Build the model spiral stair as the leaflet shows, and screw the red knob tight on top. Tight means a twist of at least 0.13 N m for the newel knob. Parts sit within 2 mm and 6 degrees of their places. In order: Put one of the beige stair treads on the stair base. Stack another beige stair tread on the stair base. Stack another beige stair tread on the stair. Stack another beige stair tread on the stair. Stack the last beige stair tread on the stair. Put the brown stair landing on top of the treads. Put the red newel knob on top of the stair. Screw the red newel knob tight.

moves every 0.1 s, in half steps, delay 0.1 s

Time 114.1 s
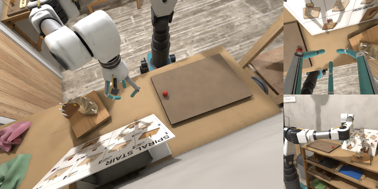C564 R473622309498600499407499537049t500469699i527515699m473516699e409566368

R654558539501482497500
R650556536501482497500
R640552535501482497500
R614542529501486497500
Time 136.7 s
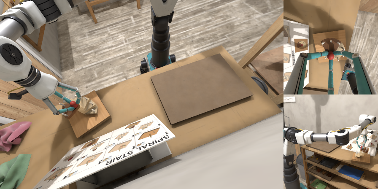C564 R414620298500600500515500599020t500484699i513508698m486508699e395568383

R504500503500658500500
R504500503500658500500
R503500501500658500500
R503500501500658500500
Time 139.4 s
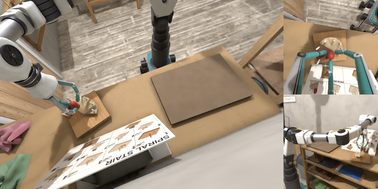C564 R414620297500600500600500509034t500477699i520511699m480512699e395568383

R502496504500350500500
R502496504500350500500e503496496
R502496504500350500500
R504494503500350500500
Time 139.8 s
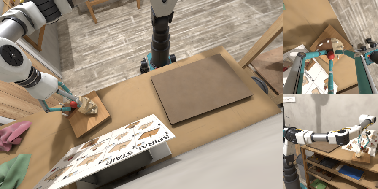C564 R414620298500600501559500581034t500477699i520511699m480512699e395568383

R502496504500350500500
R501498502500350500500
R501496502499350498500
R502496504499350498500
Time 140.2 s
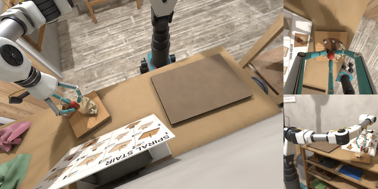C564 R414620297500600501477499597034t500477699i520511699m480512699e396567383

R502496504499350498500e500496500
R502496504500350500500
R501494502498350501500
R503496501500350500500
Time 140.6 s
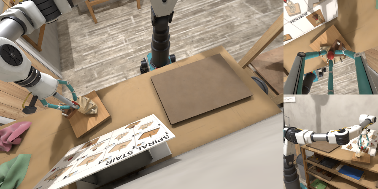C564 R414620298500600500411500546034t500477699i520511699m480512699e395567383

R503496501500350500500
R504496503500358500500
R502496504500398500500
R502496504500444500500
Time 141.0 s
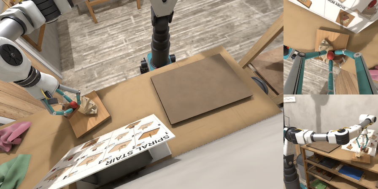C564 R414620297500600500407500464034t500477699i520511699m480512699e396567383

hold
R502498504
hold
hold
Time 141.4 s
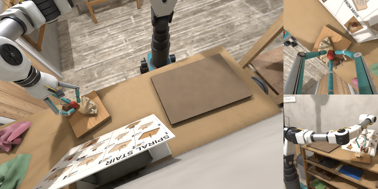C564 R414620297500600500418500443034t500477699i520511699m480512699e396567383

Rt500504500i496498500m503498500
hold
Rt500504500i496498500
Rt500504500i496498500m503498500
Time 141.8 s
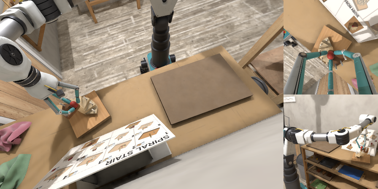C564 R414620297500600500418500443027t500481699i517510699m482510699e395567383

Rt500504500
Rt500499500i500499500m503498500
R501498502500526500500t500502499i497498499
R501500502500574500500t500509497i489493496m510494497
R501502502500618500500t500516495i481490493m516491494e502500499
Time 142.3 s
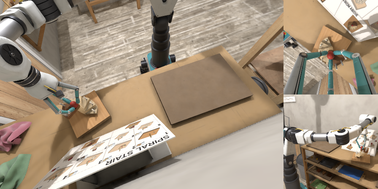C564 R414620297500600500414500449023t500482699i515508699m485509699e395567383

R501502502500644500500t500512496i485493494m513492495
R501500502498652501500t500512496i485492494m514492494
R501500502498656501500t500513496i483490494m516490494
R501500502500658500500t500515496i481489493m518489493
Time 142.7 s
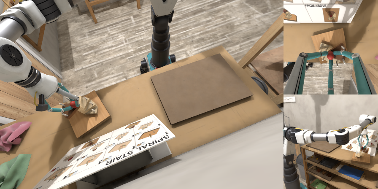C564 R414620297500600500403500525020t500483698i514508699m485509699e396567383

R502500504500658500500t500515495i480489492m519488492
R502500504500658500500e501500497
R502500504500656500500i480488492
R502500504500656500500
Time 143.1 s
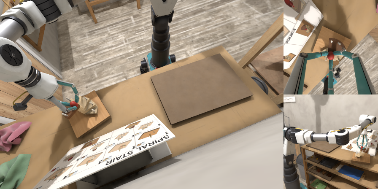C564 R414620297500600500460500592020t500484698i514508699m485509699e395567383

R502500504500658500500
R502500504500658500500
R502500504500658500500
R502500504500656500500e501498497
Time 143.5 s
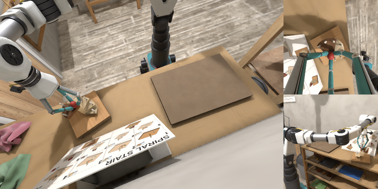C564 R414620298500600500547500588020t500484698i514508699m486509699e395568383

R502500504500656500500
R502500504500658500500
R503500501500658500500
R503500501500658500500
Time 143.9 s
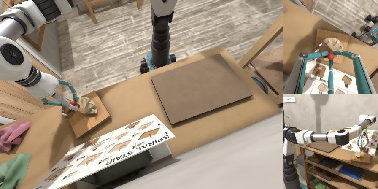C564 R414621298500600500598500519020t500484698i514508699m485509699e395567384

R503500501500656500500
R503500501500644500500
R501500502500620500500
R501500502500584500500t500507498i490494497m509494497
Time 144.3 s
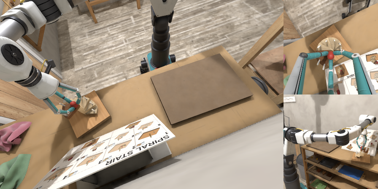C564 R414621298500600500578500438020t500484698i514508699m486509699e395568383

R501498502500548500500t500501500i500500501m500500501
Rt500499500i501501500m499500500
Rt500499500i501501500m499501500
Rt500498500i501501499m498501499
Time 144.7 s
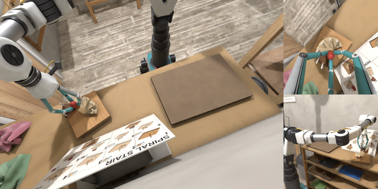C564 R414621298500600500557500418024t500482699i516509700m484510699e395568383

Rt500498500i501501500m498501500
Rt500497500i502502500m498501500
Rt500499500i501501500
Rt500498500i502501500m498501500
Ri502501500
R502498504500474500500t500498501m498500501e500492500
R502498504500428500500
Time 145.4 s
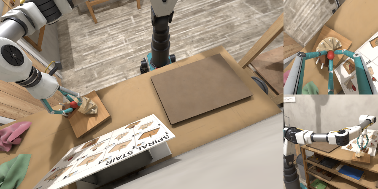C564 R414621297500600500557500418031t500478699i519511700m481512699e395568383

R502496504500386500500
R504496503500364500500
R504496503500354500500
R504496503500352500500
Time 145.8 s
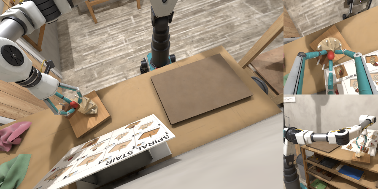C564 R414621298500600500590500457034t500477700i520511700m480511700e395567383

R501496502500350500500
R502496504500350500500
R502498504500350500500
R502498504500350500500e502496499
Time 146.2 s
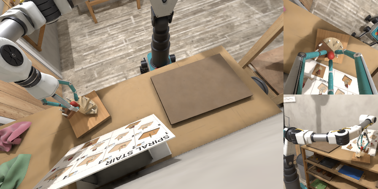C564 R414621298500600500592500540034t500477700i520511700m480511700e395568383

R502496504498350501500
R502494504498350501500
R502496504500350500500
R503498501500350500500
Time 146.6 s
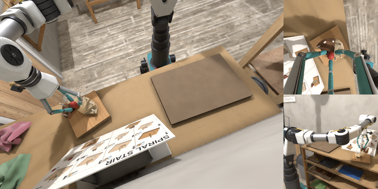C564 R414620298500600500530500595034t500477700i520511700m480511700e395567383

R503498501500350500500
R502496504500350500500
R502494504500350500500
R502496504500350500500
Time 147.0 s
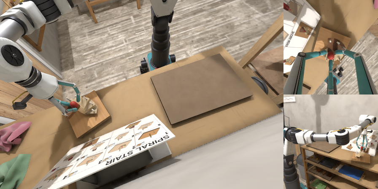C564 R414621298500600500447500585034t500477700i520511700m480511700e395567383

R504496503500350500500e503496496
R502496504500350500500
R502494504499350498500
R501496502499350498500
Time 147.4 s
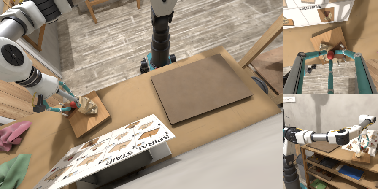C564 R414620298499600500401499516034t500477700i520511700m480511700e395567383

R501498502500376500500
R501498502500422500500
R504496503
R504496503500488500500
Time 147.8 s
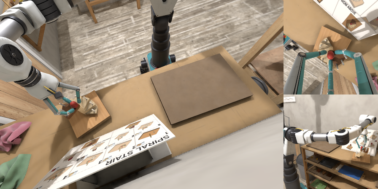C564 R414620298500600500415500447034t500477700i520511700m480511700e395567383

hold
hold
Rt500504500i497499500m503498500
Rt500506500i495497500m505497500
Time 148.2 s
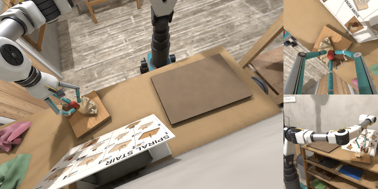C564 R414620298500600500418500442033t500477700i520511700m480511700e395567383

Rt500506500m505497500
Rt500505500i495497500m505498500
Rt500504498i496498498m505497498
Rt500509496i489494495m512493495
R501498502500508500500t500514495i483490493m518489492
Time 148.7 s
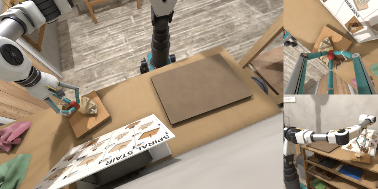C564 R414620298500600500418500442023t500483699i515509699m485509700e395567383

R501498502500550500500
R502500504500598500500t500511497i487493496m513492495
R502502504500634500500e501498497
R501500502500650500500
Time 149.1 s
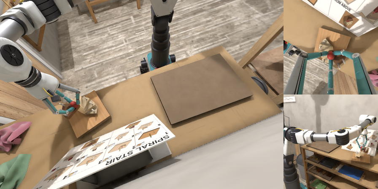C564 R414621298500600500404500472021t500484699i515508699m485509699e395567383

R501500502500654500500t500512496i484492494m515490494
R501500502500656500500t500514496i482490493m517488493
R501500502501656502500t500515495i480489492m519487492
R501500502501658502500
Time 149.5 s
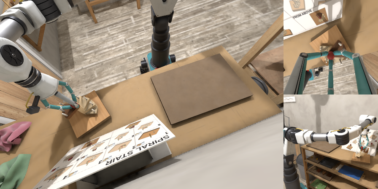C564 R414621297501600500417500556020t500484699i514508699m486508699e395567383

R501500502501658502500
R501500502500658500500m520488492
R501500502500658500500e499498503
R501500502500658500500
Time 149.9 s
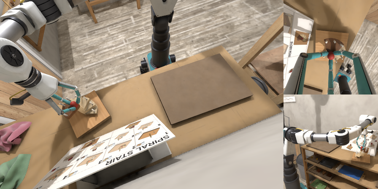C564 R414621297500600500492500600020t500484699i514509699m486509699e395568383

R502500504501658502500
R501500502501656502500
R502500504501656502500
R502500504500656500500
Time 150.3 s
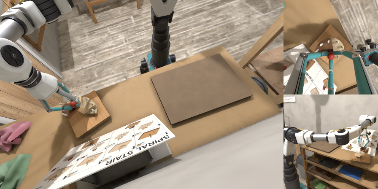C564 R414621297500600500573500568020t500484699i514508699m486509699e395567383

R502500504500658500500
R502500504500658500500
R502500504500658500500e500498500
R502500504500654500500
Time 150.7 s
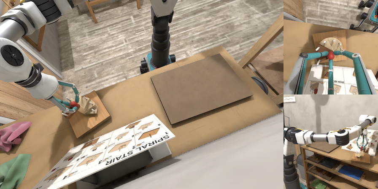C564 R414621298500600500599500485020t500484699i514508699m486509699e395568383

R502500504500632500500
R501500502500604500500t500511497i485492495m515490494
R501500502500564500500t500504499i495497498m505496498
Rt500499500i501500500m499500500
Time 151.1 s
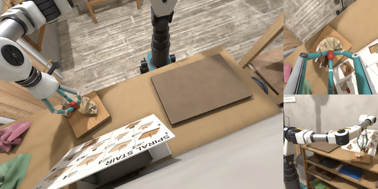C564 R414621298500600500565500424020t500484699i515508699m486509699e395568383

R501500502500512500500t500499500i501501500m499501500
Rt500498500i501501500m498501500
Rt500498500i501501500m498501500
R504496503t500497500i502502500m497502500
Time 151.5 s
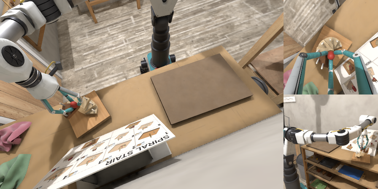C564 R414621298500600500557500418026t500481699i518510699m483510699e395568383

Rm498501500
Rt500498500m498501500
Rt500498500
R502496504500492500500i501500500m499500500
R502496504500452500500m499500500
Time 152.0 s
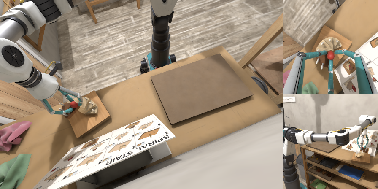C564 R414621298500600500558500418032t500478699i519511699m481512699e395568383

R502496504500406500500
R502496504500372500500
R502496504500358500500t500499500i500501500
R502496504498352501500
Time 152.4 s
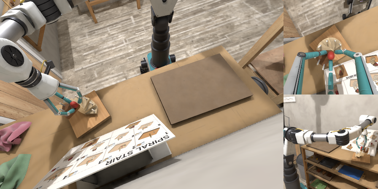C564 R414621298500600500591500458033t500477699i520511699m480512699e395568383

R502496504498352501500
R501496502498350501500e500496500
R503496501500350500500
R503496501500350500500
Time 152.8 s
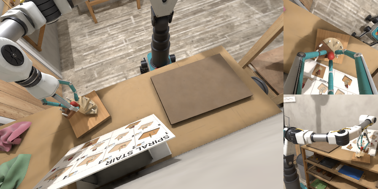C564 R414621298500600500592500540034t500476699i520512699m480512699e395568383

R504496503500350500500
R502496504498350501500
R502496504498350501500
R502496504498350501500
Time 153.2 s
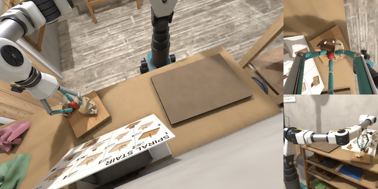C564 R414621298500600500530500595034t500476699i520512699m480512699e395568383

R502496504500350500500e502496499
R502496504500350500500
R501496502500350500500
R501496502500350500500
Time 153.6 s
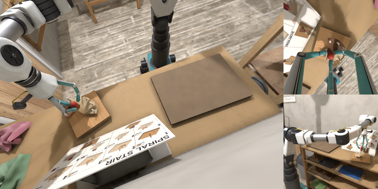C564 R414621298500600500447500585034t500476699i520512699m480512699e395567383

R501496502500350500500
R502496504500350500500
R502496504500350500500
R502496504500350500500
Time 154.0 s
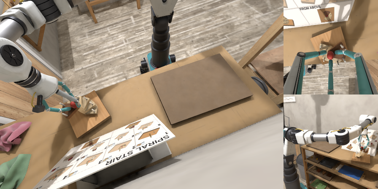C564 R414621298500600500401500516034t500476699i520512699m480512699e395567383

R502496504500358500500e502498499
R504496503500398500500
hold
R504498503500478500500
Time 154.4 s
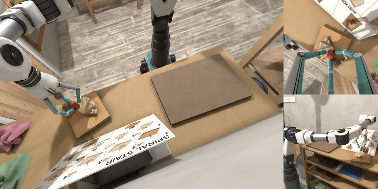C564 R414620298500600500415500447034t500476699i520512699m480512699e395567383

R501498502
hold
hold
hold
Rt500504500i496497500m504498500
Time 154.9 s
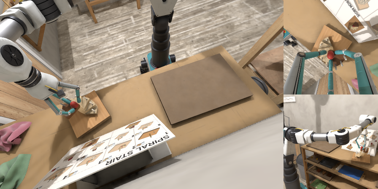C564 R414621298500600500419500442034t500476699i520512699m480512699e395567383

Rt500510500i492495500
Ri496498500m504498500
Rt500499500i501500500m504498500
Ri501500500m504498500
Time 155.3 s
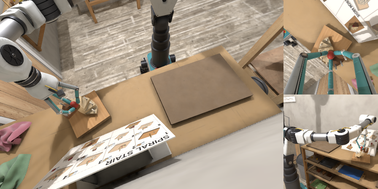C564 R414620298500600500418500442024t500482700i516510700m484509699e395567383

Rt500502500i499499500m500499500
Rt500511497i489493496m509494496
R504496503t500515496i483490494m515491494
R504498503500524500500t500513496i486492495m513492495
R504502503500566500500t500514496i484490494m515491494
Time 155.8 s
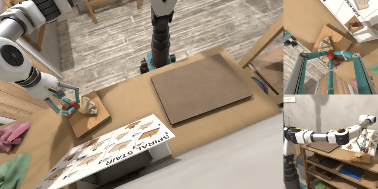C564 R414621298500600500418500442021t500483699i515509699m486508699e395567383

R504504503500604500500t500516495i481488493m518489493
R503504501498626501500i481488492m518488492
R503502501498636501500t500518494i478486491m521487491
R503502501500638500500t500520492i476484489m524485489e500500500
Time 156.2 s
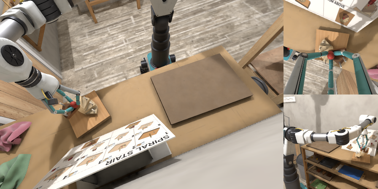C564 R414621298500600500401500486020t500484699i514510699m487509699e395567383

R503502501500640500500t500522492i475482488m526484488
R501502502500640500500
R501502502500640500500
R501502502500640500500i475481488
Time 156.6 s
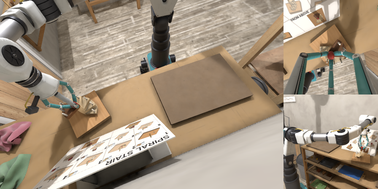C564 R414621298500600500420500561020t500484698i514510699m487509699e395567383

R500502500500640500500
R500502500501640502500
R500502500501638502500e502498499
R501502502501638502500
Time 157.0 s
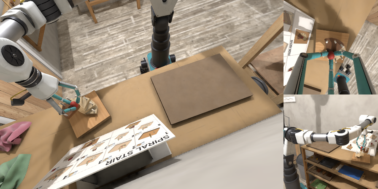C564 R414621298500600500488500599020t500484698i514510699m487509699e395568383

R501502502500640500500
R499502503500640500500
R499502503500632500500
R499502503500616500500m523483489
